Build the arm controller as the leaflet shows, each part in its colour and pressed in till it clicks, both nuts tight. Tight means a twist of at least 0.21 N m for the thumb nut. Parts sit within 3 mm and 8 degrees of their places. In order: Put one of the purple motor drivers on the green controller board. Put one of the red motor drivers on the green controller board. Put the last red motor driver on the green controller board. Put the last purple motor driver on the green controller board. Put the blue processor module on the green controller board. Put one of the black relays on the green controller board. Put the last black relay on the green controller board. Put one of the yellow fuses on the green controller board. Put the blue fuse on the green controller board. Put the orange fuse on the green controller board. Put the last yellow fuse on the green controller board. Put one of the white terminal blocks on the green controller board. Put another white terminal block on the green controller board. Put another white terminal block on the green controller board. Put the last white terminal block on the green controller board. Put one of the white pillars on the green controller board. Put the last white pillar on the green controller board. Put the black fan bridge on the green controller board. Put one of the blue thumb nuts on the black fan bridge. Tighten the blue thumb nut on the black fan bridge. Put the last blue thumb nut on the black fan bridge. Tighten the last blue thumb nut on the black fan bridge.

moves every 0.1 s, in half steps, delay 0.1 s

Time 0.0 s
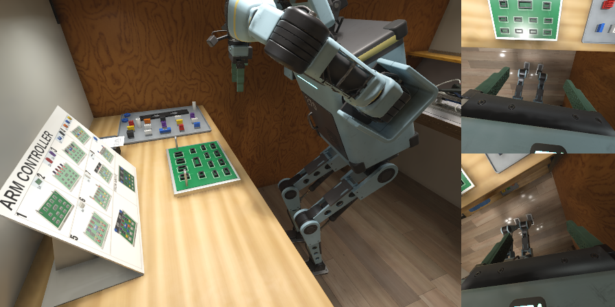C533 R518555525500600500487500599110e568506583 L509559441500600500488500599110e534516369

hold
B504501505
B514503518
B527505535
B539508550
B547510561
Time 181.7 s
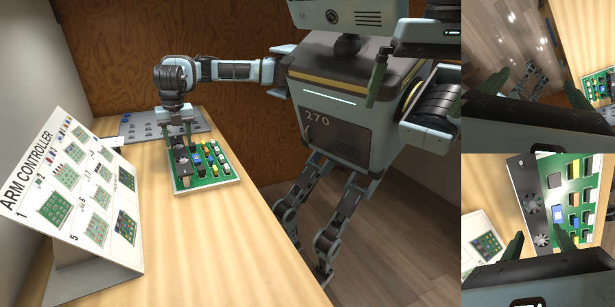C533 R460597409500600501594500533060e473555485 L576539335500600500407500536110e637516301

hold
R500500500
hold
B500499501
B500496507
B499490515
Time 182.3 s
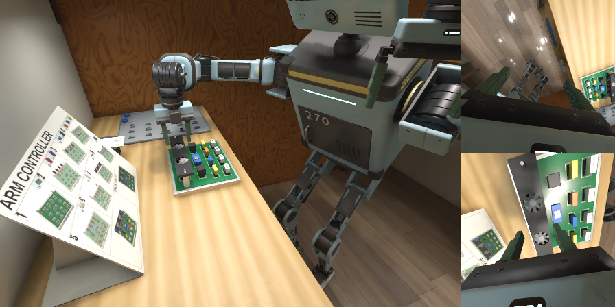C533 R459596409500600501594500533060e472554484 L576539335500600500406500535110e637516301

B498484524
B498479532
B498475539
B498471545
B497468549
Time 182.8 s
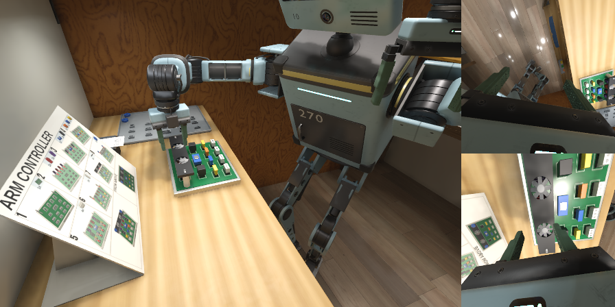C533 R458596400500600501590500544060e463554478 L582539341500600500403500524110e646516312

B497466552
B498464555
B498464555
R498502499 B498465554
B498467551
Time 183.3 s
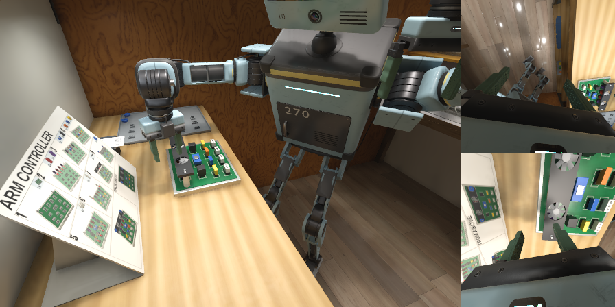C533 R456596386500600501579500561060e446554463 L590539353500600500400500504110e658516337

B498470547
B497474542
B498478535
B498482528
B499487519
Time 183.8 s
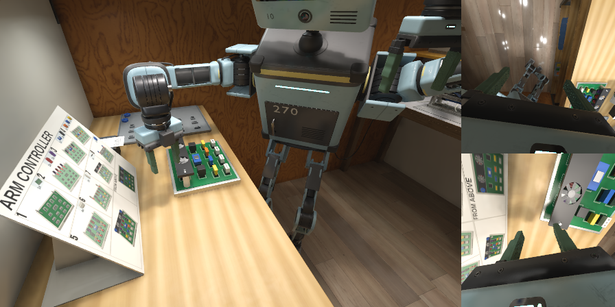C533 R458596374500600501568500573060e435554448 L596539363500600500401500488110e665516360

B499493510
hold
hold
hold
hold
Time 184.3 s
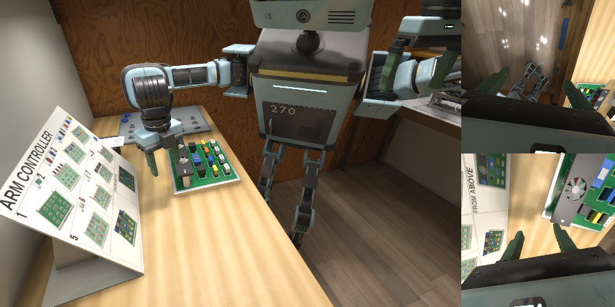C533 R458596372499600501566500575060e433554444 L596539365500600500401500485110e666516365

hold
R484502525500502500500
R466504552500506500500
R453506572500518500500
R447508583500530500497
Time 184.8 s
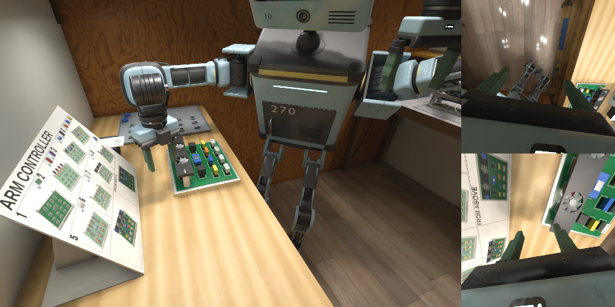C533 R453596380499600500569500572060e431554450 L596539365500600500401500485110e666516365

R443506587500536500500
R444506585500536500500
R444508585500536500500
R444508588501536498500
R444506588503536499500
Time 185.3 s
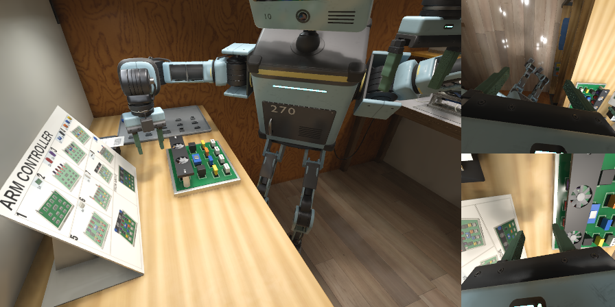C533 R437599403500600500589500545057e426555477 L596539365500600500401500485110e666516365

R443506587502534501497
R443506587500534500500
R445506586500536500500
R445508586502536501500
R443508587500536500500
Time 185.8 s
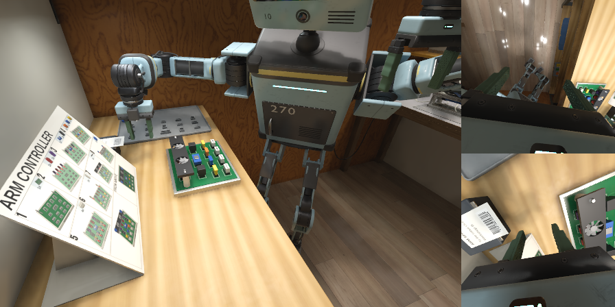C533 R422600427500600500599500513054e430553501 L596539365500600500401500485110e666516365

R443508587500536500500e529494571
R443506587500536500497e530500562
R444506585502536501500
R443506587502536501500
R444508588500534500500
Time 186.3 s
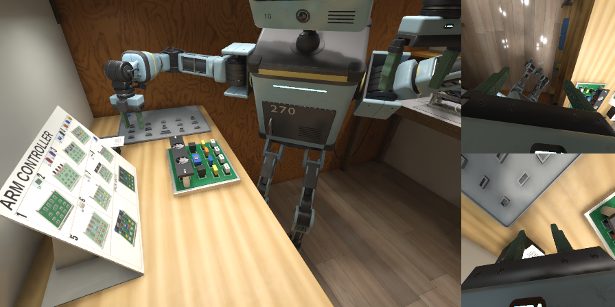C533 R406602451501600500598500479051e438552519 L596539365500600500401500485110e666516365

R444506588499536502497
R445506586501536503500e522502530
R444508588502536501500
R444508585500536500500
R444508588500536500500
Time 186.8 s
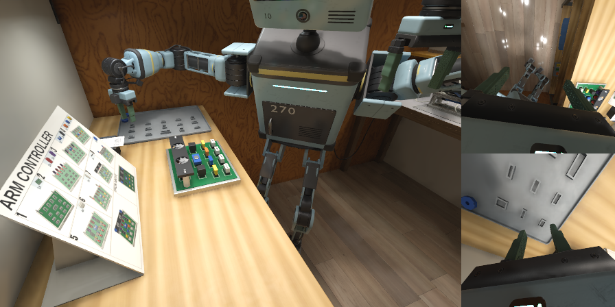C533 R390605475500600500585500447048e444551529 L596539365500600500401500485110e666516365

R445506586501534503500
R444506588501536503500e503504504
R444506585502536501500e495506493
R446510582502534501500e489504487
R452524574502532501500e488504484
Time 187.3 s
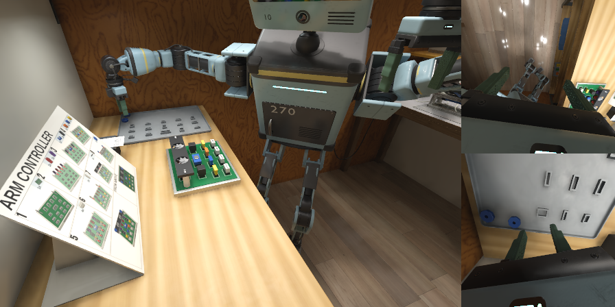C533 R374607498500600500562500421048e445551530 L596539365501600500401501485110e666517365

R460538560499530502500e483508481
R476546535502520501500
R491542511502510501500
R499526502
hold
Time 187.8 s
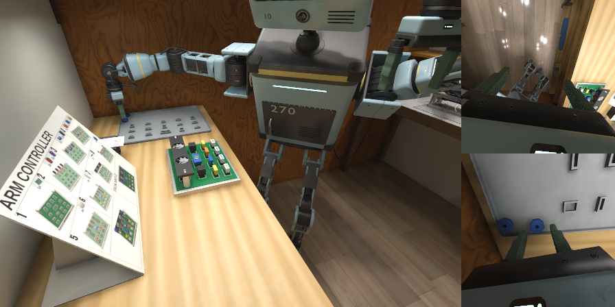C533 R367617509500600500545500411048e442553526 L596539365500600500401500485110e666516365

hold
R498500499
hold
hold
hold
R501514503499498502500
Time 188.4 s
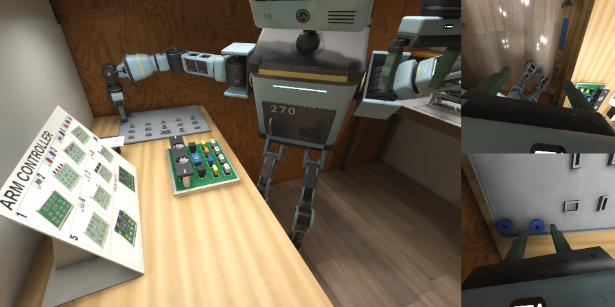C533 R367617509500600500546500411048e442553526 L596539365500600500401500485110e666516365

R501526503499496502500
R499526502
R498520499
R500512500
R500504500
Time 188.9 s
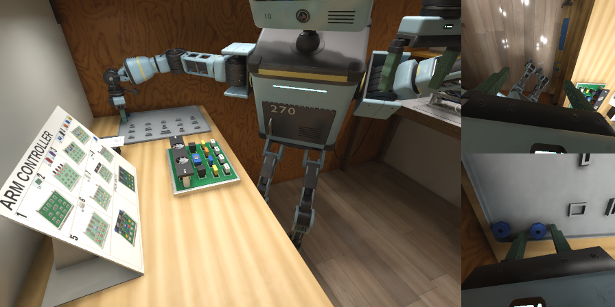C533 R367623509499600500547500412048e442553526 L596539365500600500401500485110e666516365

hold
R500500500500500500472
hold
hold
hold
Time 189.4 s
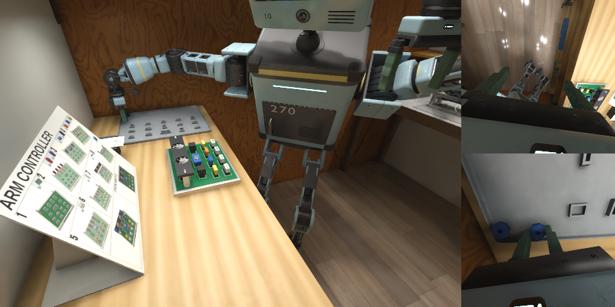C533 R367623509499600500547500412029e442553525 L596539365500600500401500485110e666516365

hold
hold
R501468498500494500500
R504436493500484500500
R520424477500458500500e516490520
R537430454499432497500e520492522
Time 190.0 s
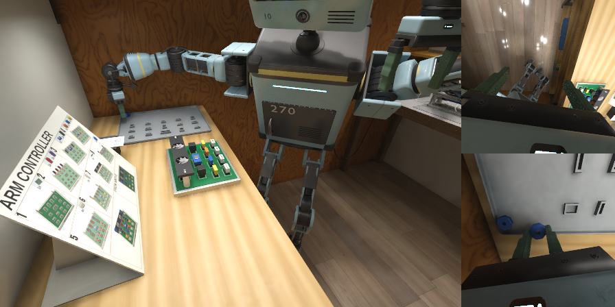C533 R368614508499600500556500417029e443552527 L596539365501600500401501485110e666516365

R551452432499420497500e518492521
R562476418499418497500e518500521
R566488413498418499500
R566494413499418497500
R567494411499418497500
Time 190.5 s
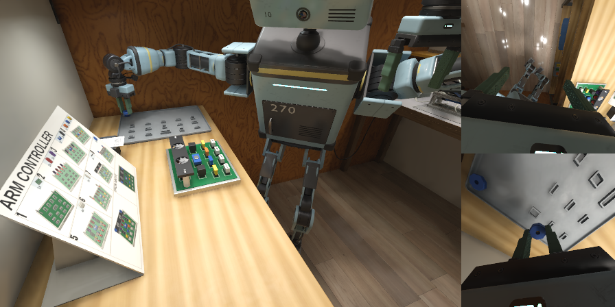C533 R384604489499600499597501478029e448550533 L596539365501600500401501485110e666516365

R568494410499418497500e493504492
R567494411499418497500e489508487
R566492413499418497500e485506482
R566492413498418499500e480502475
R567492411498418499500e474506468
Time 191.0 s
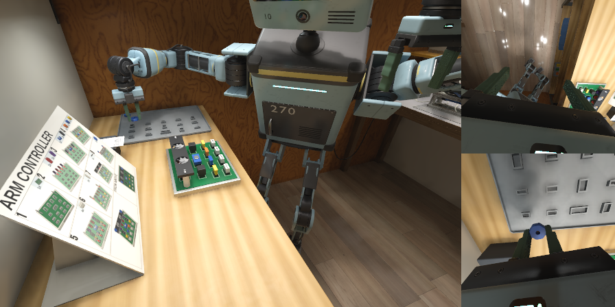C533 R402602465500600500585500553029e446551530 L596539365500600500401500485110e666516365

R569492412499420497500
R566492413501420498500
R566494413500420500500
R568492414498418499500
R568492414499418497500
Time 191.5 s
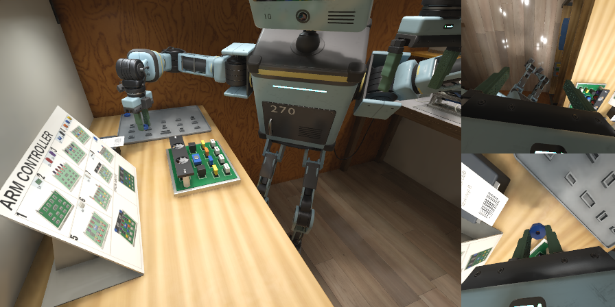C533 R421600442500600500523500597029e438552519 L596539365501600500401501485110e666516365

R566492413501420498500
R566492413500420500500
R566492413498420499500
R566492413499420497500e475504404
R568492414501418498500e483500395
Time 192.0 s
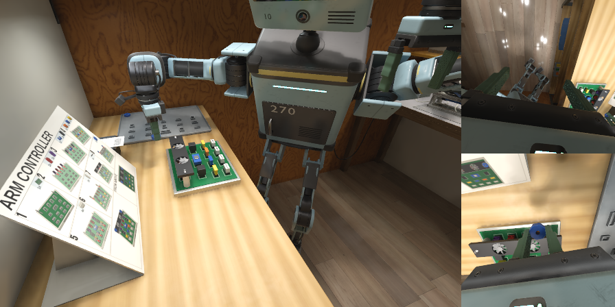C533 R440597418501600500448500586029e429554497 L596539365501600500401501485110e666516365

R566492413500418500500e490500394
R568492414498420499500e498504392
R566492413498420499500e505498395
R566494413498418499500
R563498418498422499500
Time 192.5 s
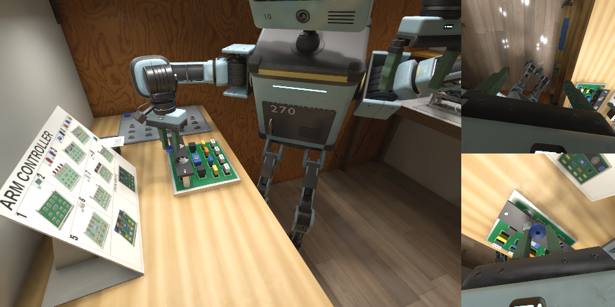C533 R458595395500600501403500524029e427554467 L596539365500600500401500485110e666516365

R557510431500430500500
R536524456500454500500
R515536481500478500500
R503528495498492499500
hold
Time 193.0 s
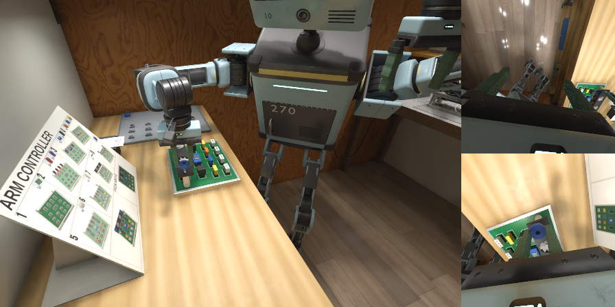C533 R469600382500600501402500479029e431556448 L596539365501600500401501485110e666516365

hold
hold
hold
R498502504
R497504505499500502500
R498508504
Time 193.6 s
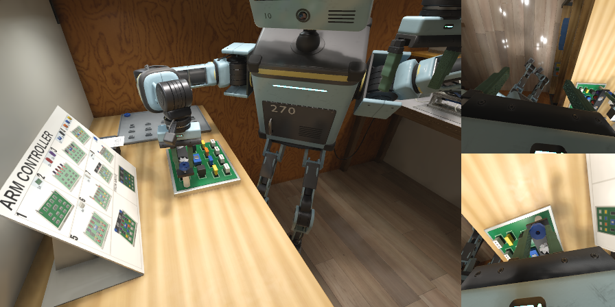C533 R469601382500600500402500479029e431557449 L596539365500600500401500485110e666516365

R499510502
R500510500
R500508500
R500508500
R500510500
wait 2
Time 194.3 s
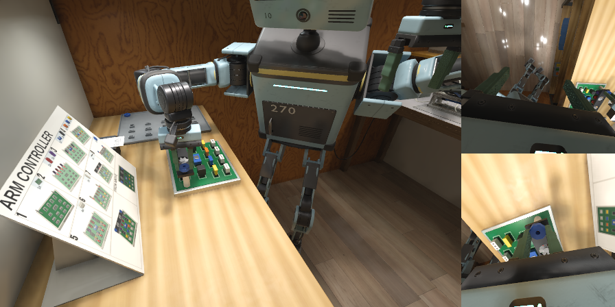C533 R469603383499600500402499479029e431558450 L596539365500600500401500485110e666516365

R500510500500548500500
R502510501500596500500e499502502
R502510501500614500500e499500502
R502510501500616500500
R502510501500616500500
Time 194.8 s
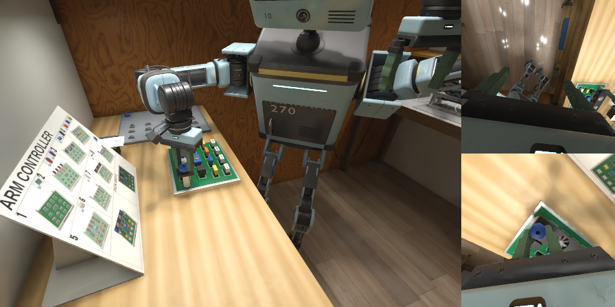C533 R469603383499600500411499545029e431557450 L596539365500600500401500485110e666516365

R500510500500614500500
R501510498500614500500e499502502
R501506498499616502500e498498504
R501506498499616502500
R501506498499616502500
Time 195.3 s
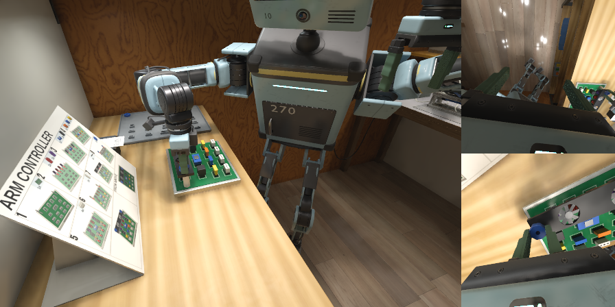C533 R469603383500600501497499600029e431558449 L596539365500600500401500485110e666516365

R500506500499616502500e499500502
R500506500499616502500
R500506500498616504500
R500506500500616504500
R500506500501614503500e500500500
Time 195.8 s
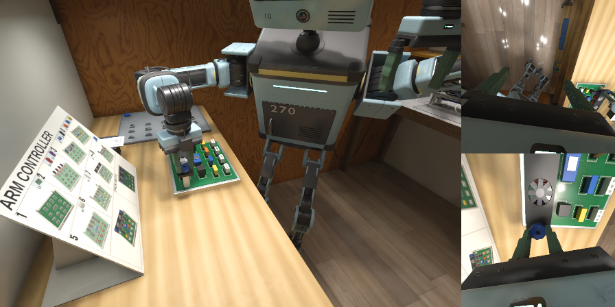C533 R469603382500600500587500549029e431558449 L596539365500600500401500485110e666516365

R502506501499616502500
R502506501499616502500
R502506501501614503500
R502506501501614503500e500500500
R502506501501614503500
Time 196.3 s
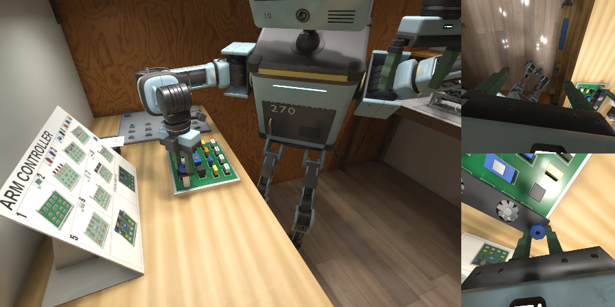C533 R468603382500600500584499446029e431559449 L596539365500600500401501485110e666516365

R502506501501616503500
R503506499501616503500e500500496
R504506500501616503500
R504504500501614503500
R503500499502606501500
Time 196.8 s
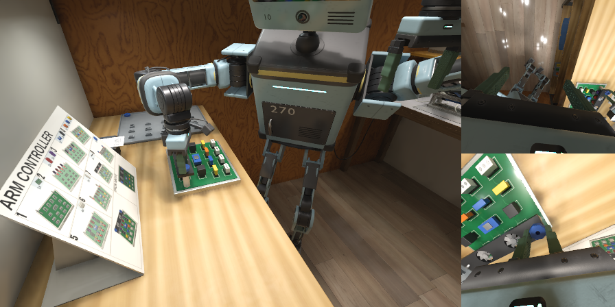C533 R468604383500600500491500400029e431559450 L596539365500600500401500485110e666517365

R503494499500592500500e502494496
R504492497500554500500
R504492497500520500500
hold
hold
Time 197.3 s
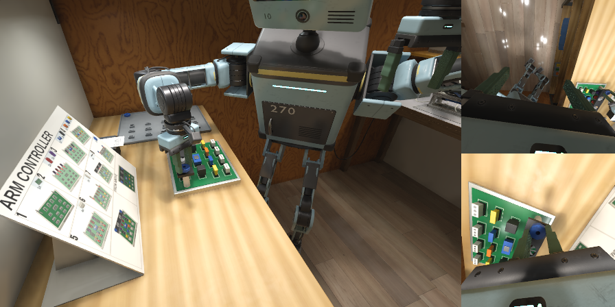C533 R468604383500600500441500419029e431558450 L596539365501600500401501485110e666516365

R500500500
hold
hold
hold
R500500500500500500511
hold
